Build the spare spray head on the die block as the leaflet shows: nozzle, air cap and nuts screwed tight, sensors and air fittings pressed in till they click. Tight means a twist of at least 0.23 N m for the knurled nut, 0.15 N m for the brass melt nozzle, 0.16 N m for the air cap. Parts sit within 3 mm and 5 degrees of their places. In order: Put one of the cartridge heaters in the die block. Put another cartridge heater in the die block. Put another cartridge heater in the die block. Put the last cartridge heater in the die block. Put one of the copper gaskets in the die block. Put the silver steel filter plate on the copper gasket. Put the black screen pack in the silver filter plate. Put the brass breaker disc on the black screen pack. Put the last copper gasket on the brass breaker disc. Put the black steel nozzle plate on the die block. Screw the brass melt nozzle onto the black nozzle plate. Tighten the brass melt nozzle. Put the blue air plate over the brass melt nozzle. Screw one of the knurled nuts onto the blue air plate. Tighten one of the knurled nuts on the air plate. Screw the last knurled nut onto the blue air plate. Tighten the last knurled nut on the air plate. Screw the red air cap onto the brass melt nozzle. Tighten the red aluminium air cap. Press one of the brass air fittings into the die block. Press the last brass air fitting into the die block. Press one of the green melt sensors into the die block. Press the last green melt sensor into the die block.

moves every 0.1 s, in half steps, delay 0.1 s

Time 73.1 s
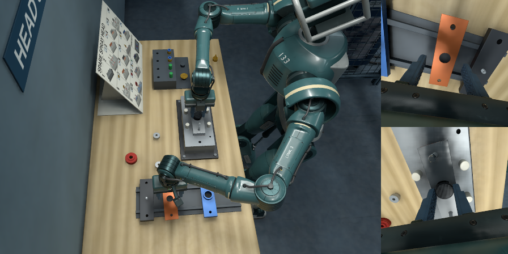C556 R519770445499600501600501509032e527707519 L493782364499600499401498487066e563715340

hold
R500502500
R500504500
R500506500
R500506500
R500506500
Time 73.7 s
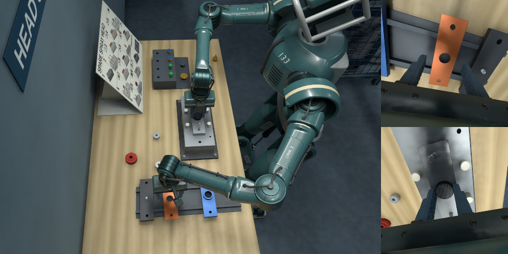C556 R519771445499600501600501509032e527708519 L493782364498600499401498487066e563715340

R500506500
R500504500
hold
hold
R500500500500500500515
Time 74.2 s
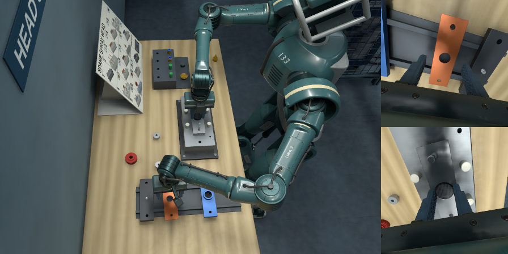C556 R519772445499600501600500509032e527708519 L493781364498600499401498487066e563715340

R500500500500500500512
hold
hold
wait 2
R500482500
R500464503
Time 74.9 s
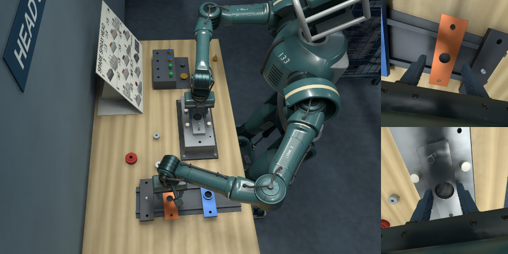C556 R519772445500600501600500509044e527708519 L493782364498600499401498487066e563715340

R499448511
R496444522500500500506
R492454536
R489470549
R486490563
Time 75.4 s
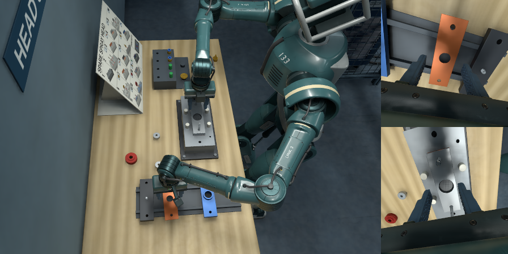C556 R518760450499600500600501509050e527702526 L493782364498600499401498487066e563715340

R481506572500504500500
R480524586500524500500
R482538598500548500500
R480544605500570500500
R480544605499584498500
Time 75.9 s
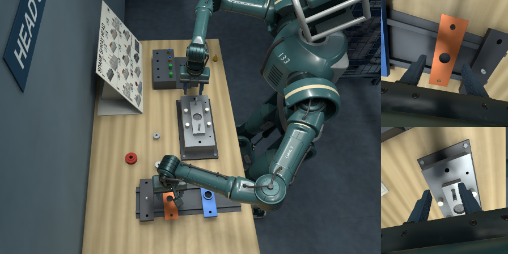C556 R514764472499600500599501486050e532705547 L493782364498600499401498487066e563715340

R481546606500588500500
R482546608500590500500
R482544608502588499500
R481540604502582499500e545510564
R484534588500564500500
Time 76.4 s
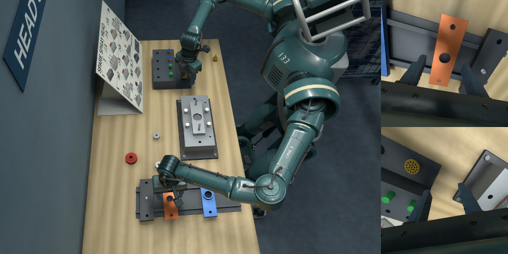C556 R508776499500600500560500420050e543710568 L493781364498600499401498487066e563715340

R489526570500544500500
R492518546500522500500
R494510526
R498504513
hold
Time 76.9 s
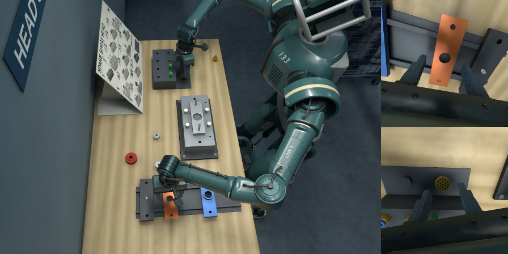C556 R506781513500600500535500406050e549711574 L493782364498600499401498487066e563715340

hold
hold
hold
R499498498
hold
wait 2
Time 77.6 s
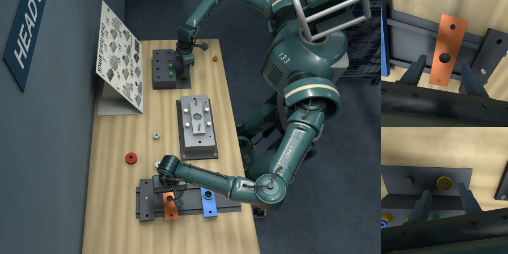C556 R506781513500600500535500406050e549711574 L493782364498600499401498487066e563715340

R500516500
R501532502
R501538502
R500532500501500502500
R500520500
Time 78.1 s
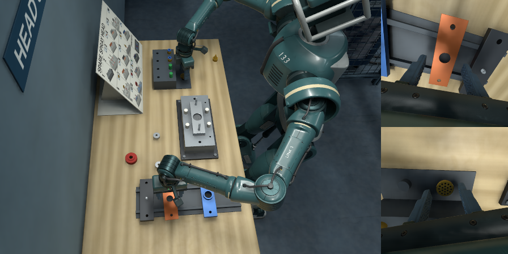C556 R506788513500600501535501406050e548714573 L493781364498600499401498487066e563715340

R500508500
hold
R500500500500500500460
R500500500500500500460
R500500500500500500460
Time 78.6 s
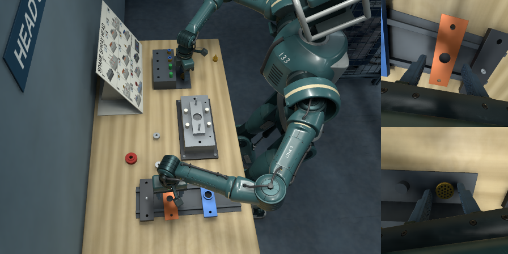C556 R506789513500600501535501406038e548715573 L493782364498600499401498487066e563715340

R500500500500500500462
hold
hold
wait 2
R500478497
R500456494
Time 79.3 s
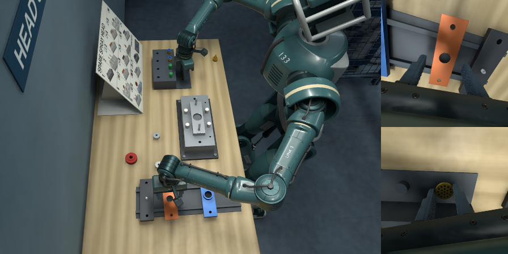C556 R506788513500600501535501406032e548714573 L493782364498600499401498487066e563715340

R503432485
R506424471
R509424452e476466476
R510436436e467470462
R516450415e458474449
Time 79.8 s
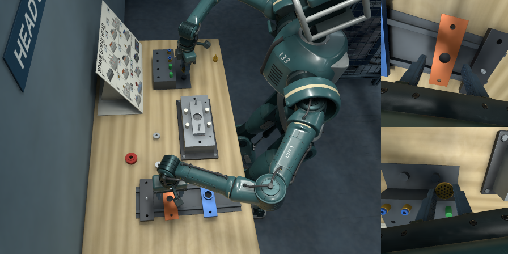C556 R507770504499600501535501406032e544707569 L493781364498600499401498487066e563714340

R519462396
R523466383
R523464374
R525466370
R525466370
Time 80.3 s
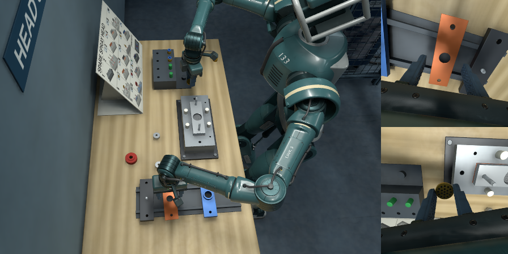C556 R513760473500600501535501406032e532702547 L493781364498600499401498487066e563715340

R521474381
R519488394
R516508412497500500500
R514530430
R510550454
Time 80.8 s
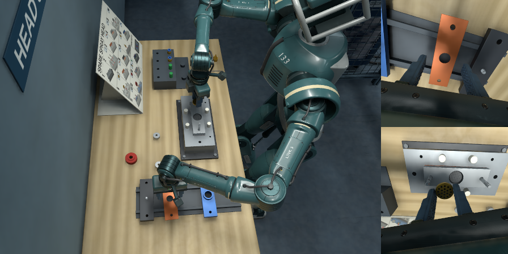C556 R518759448500600501535501406032e527702523 L493782364498600499401498487066e563715340

R506560471
R502550487
R502534496
R500516500
hold
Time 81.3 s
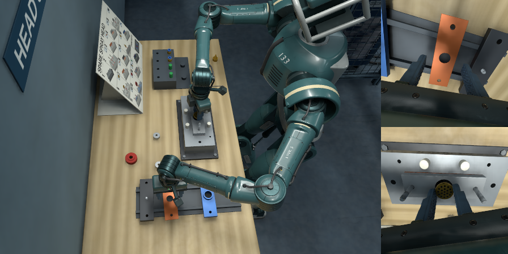C556 R519770444500600500535500406032e527708519 L493781364498600499401498487066e563715340

R498500501
hold
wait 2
R500502500
R500504500
R500506500
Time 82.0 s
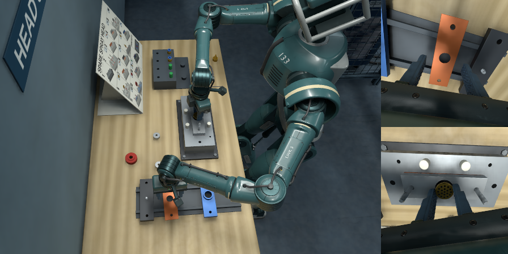C556 R519770444500600500535500406032e527708519 L493782364498600499401498487066e563715340

R500508500
R500508500
R498506501
hold
hold
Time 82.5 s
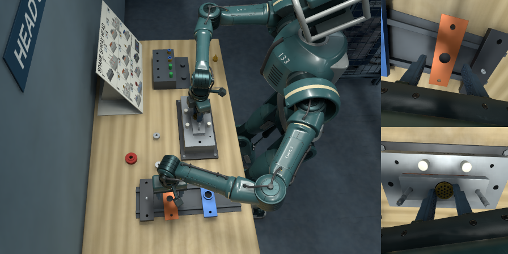C556 R519772444500600500535500406032e527709519 L493782364498600499401498487066e563715340

R500500500502500499500
hold
hold
L500516500
L500532500
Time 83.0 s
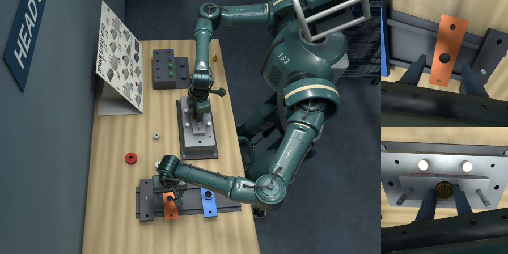C556 R519772444500600501535501406032e527709519 L493782364498600499401498487066e563715340

L499538498
L499532498500500503500
L500518500
L501506502500500500500
hold
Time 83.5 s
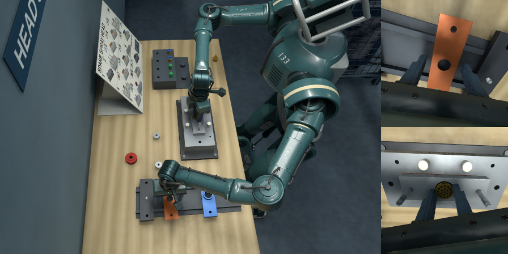C556 R519772444500600501535501406032e527709519 L493789364497600499401497487066e562717341

R500500500500500500515 L500500500500500500460
R500500500500500500512 L500500500500500500460
L500500500500500500460
L500500500500500500460
L500500500500500500460
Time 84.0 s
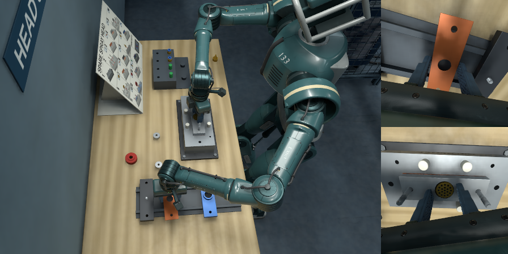C556 R519772444500600501535501406044e527709519 L493789364498600499401498487048e562717341

L500500500500500500490
L500500500500500500490
L500500500500500500490
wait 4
R500480500 L502486506
R501458502 L506472516
R504438507500498500500 L514458541
R509434519500492500503 L522452568e499482498
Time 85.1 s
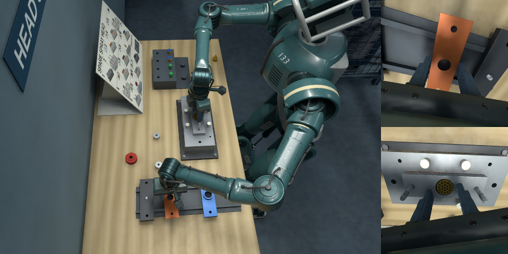C556 R519766444500600501536501407044e527705520 L494785366498600499401498487047e563716340

R512446545500474500500 L526448591e488482505
R516470571500452500495 L529448604500502500500
R519494586500428500500 L532450610
R525512593500412500500 L532450610502502499500
R527522596502404499500 L533452612502502499500
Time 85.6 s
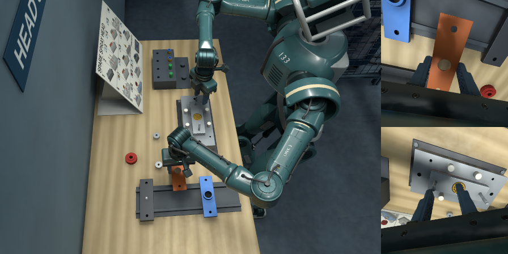C556 R523758460499600501570501428042e529702538 L501772391497600498401497488047e557713343

R526526597502400499500 L536452612
R521528598500402500500 L537450610500502500500e447486543
R523528599502402499500 L539450609e442482553
R523528599502402499500 L536450606500502497500e442484558
R523526599502400499500 L533452606502502499500e443488565
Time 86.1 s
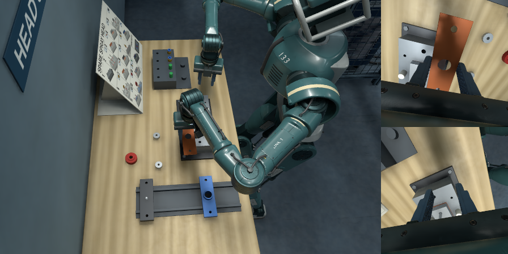C556 R530765486499600500600501508042e540705563 L511760420497600498401497490047e543711356

R523526599500400500500 L530464599e447486570
R524526598500402500500 L528484587500502500500
R524528598502402499500 L521506567
R522528595502402499500 L515524545
R523530597502400499500e594496566 L508530525
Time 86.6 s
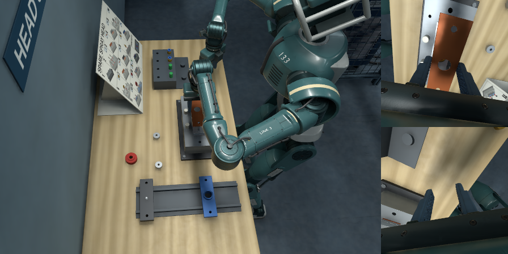C556 R535772512499600500557501582042e560707584 L518755442498600498400497491047e533710370

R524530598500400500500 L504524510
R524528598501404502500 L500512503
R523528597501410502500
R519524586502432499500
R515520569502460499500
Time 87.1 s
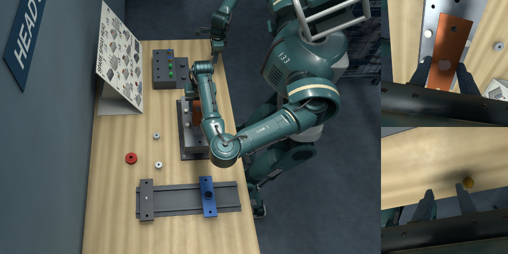C556 R541779538499600499477501597042e587707596 L518759444498600499400498491047e533712371

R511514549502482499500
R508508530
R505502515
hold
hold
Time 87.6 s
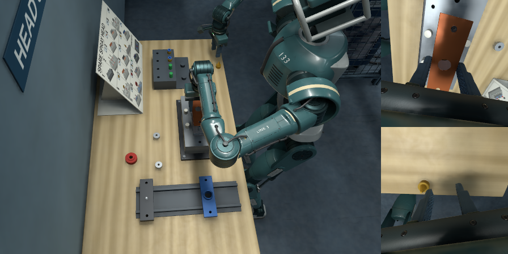C556 R543782547500600499465501594042e594707598 L518759444498600499400498491047e533712371

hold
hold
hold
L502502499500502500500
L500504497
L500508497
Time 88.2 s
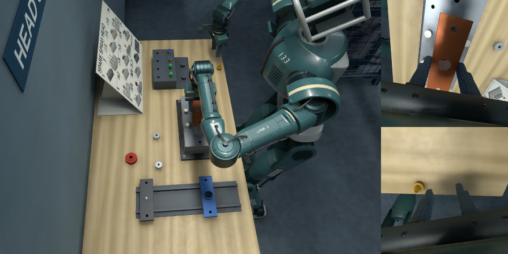C556 R543782547500600500465500594042e594707598 L518760444498600499400498492047e533712371

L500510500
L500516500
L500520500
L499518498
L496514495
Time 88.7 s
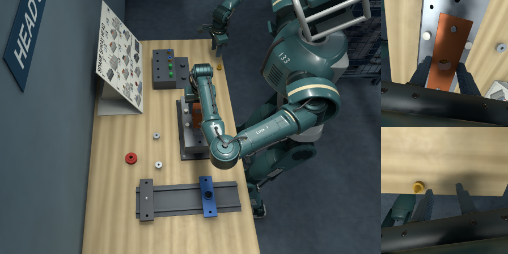C556 R543782547500600500465500594042e594707598 L518764444498600499400498492047e533714371

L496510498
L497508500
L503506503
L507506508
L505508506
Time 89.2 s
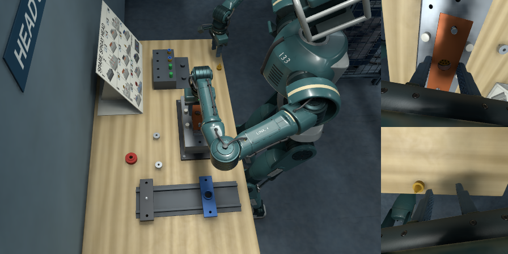C556 R543782547500600500465500594042e594707598 L518765444497600499400497492047e533715371

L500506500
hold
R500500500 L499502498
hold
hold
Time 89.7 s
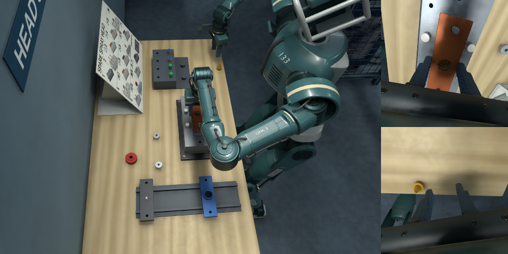C556 R543782547500600500465500594042e594707598 L518767444498600499400498492047e534716371

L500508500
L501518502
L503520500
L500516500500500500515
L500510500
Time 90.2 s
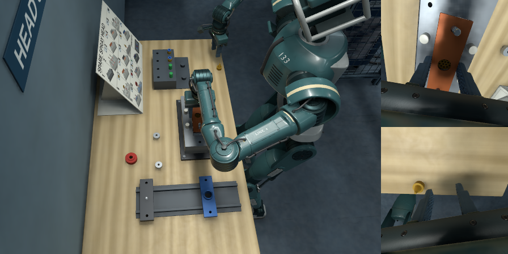C556 R543782547500600500465500594042e594707598 L519770444498600499400498492047e534718371

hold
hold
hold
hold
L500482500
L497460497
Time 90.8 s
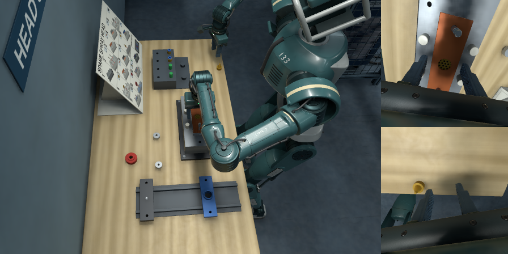C556 R543782547500600500465500594042e594707598 L519771444498600499400498492062e534717371

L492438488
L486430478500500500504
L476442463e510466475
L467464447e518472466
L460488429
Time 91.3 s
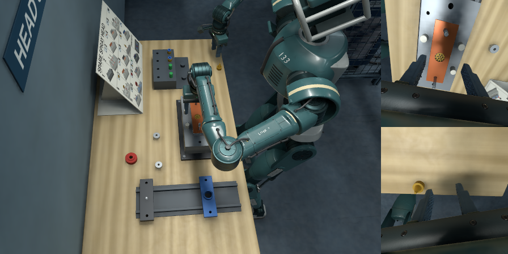C556 R543782547500600499465501594042e594707598 L515756438498600499400497492066e536710366

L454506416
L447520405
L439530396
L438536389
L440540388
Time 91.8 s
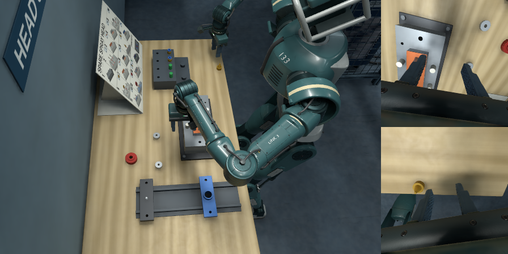C556 R543782547500600500465501594042e594707598 L501760415498600499400498492066e546711353

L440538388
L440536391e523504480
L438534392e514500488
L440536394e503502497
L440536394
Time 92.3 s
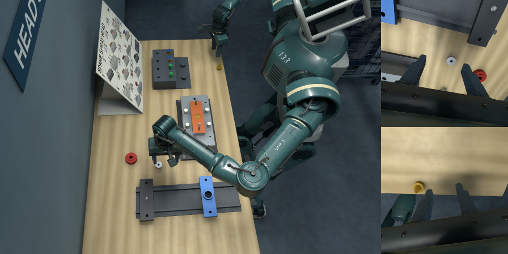C556 R543782547500600500465500594042e594707598 L486770386498600499400498492066e550713349

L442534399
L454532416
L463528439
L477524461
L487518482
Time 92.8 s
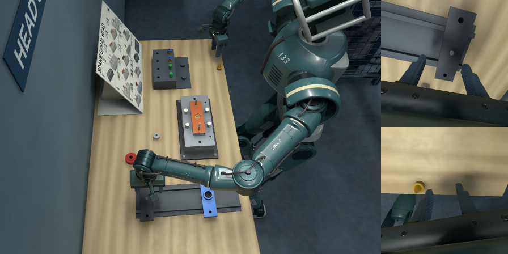C556 R543782547500600500465500594042e594707598 L474778364498600499400498492066e547716352

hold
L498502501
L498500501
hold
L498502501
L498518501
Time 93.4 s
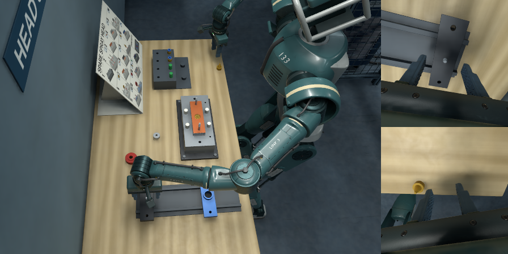C556 R543782547500600500465500594042e594707598 L473780362498600499400498492066e547716353

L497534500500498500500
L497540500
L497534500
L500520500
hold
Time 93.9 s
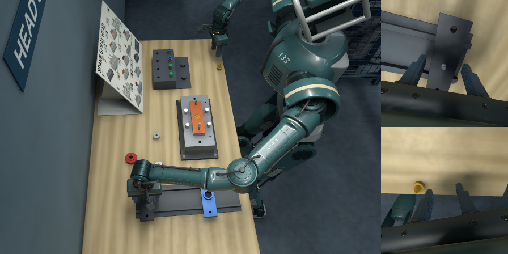C556 R543782547500600500465500594042e594707598 L472788363498600499400498491066e546720355

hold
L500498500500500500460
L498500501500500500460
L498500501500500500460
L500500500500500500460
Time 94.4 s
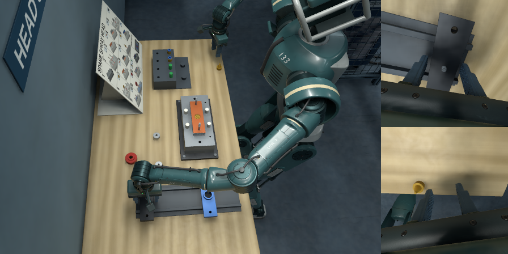C556 R543782547500600500465500594042e594707598 L472788363498600499400498491051e546720355

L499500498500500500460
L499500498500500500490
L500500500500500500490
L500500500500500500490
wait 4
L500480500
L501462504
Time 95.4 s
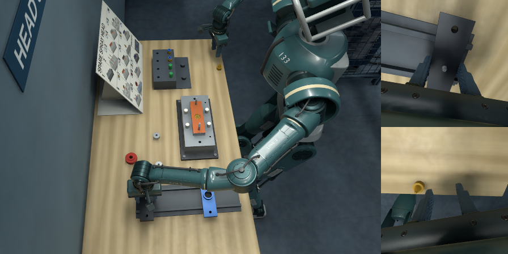C556 R543782547500600500465500594042e594707598 L472788363498600499400498491048e546720355

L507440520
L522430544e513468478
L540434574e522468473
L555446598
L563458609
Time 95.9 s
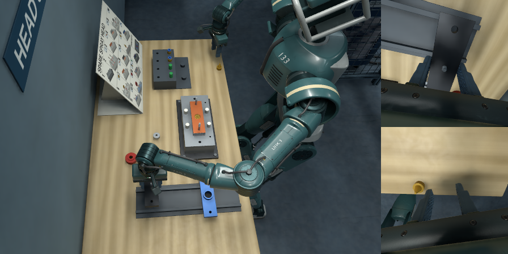C556 R543782547500600500465500594042e594707598 L480774377498600498400497491048e550714350

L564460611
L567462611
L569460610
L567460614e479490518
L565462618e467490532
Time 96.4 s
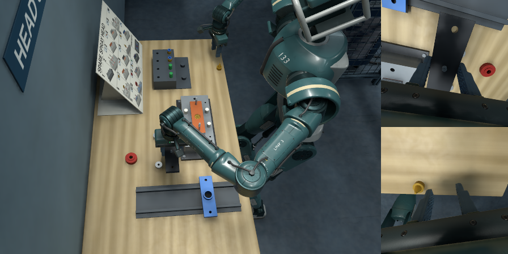C556 R543782547500600500465500594042e594707598 L497765405498600498400497491048e548712351

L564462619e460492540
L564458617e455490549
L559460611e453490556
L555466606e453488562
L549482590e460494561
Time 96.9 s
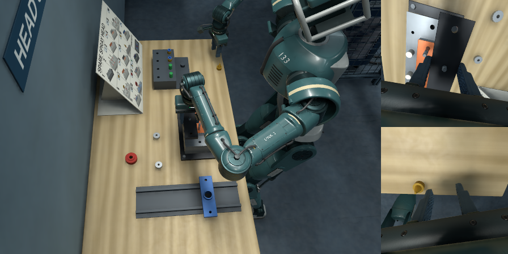C556 R543782547500600500465500594042e594707598 L513756434498600499400498491048e537710364

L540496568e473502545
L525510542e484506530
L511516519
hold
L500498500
